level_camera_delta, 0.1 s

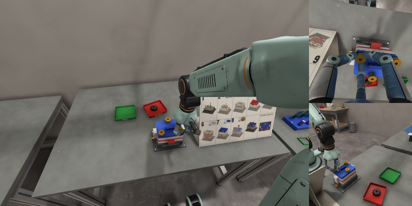R 123 493 324, 0 100 -1, -97 0 24, 20, tips 0 -18 146, 16 6 146, -15 12 146. Base. Camera 619, 0 70 71, 100 0 0

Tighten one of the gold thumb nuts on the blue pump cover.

R500500501500555500485t500518491i477494487m517482487
